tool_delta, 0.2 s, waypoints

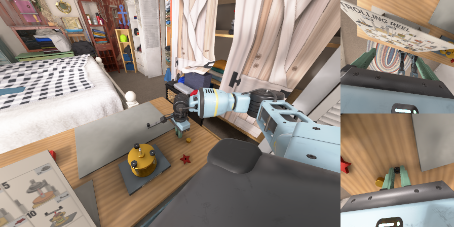R 47 489 418, 0 100 1, -49 -1 87, 17. L -426 166 -32, 0 100 0, 75 0 67, 110. Base. Head -42 39. Camera 503, 0 63 78, 100 0 0

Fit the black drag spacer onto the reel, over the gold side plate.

R502499477500500500492 L500500500 B500500500
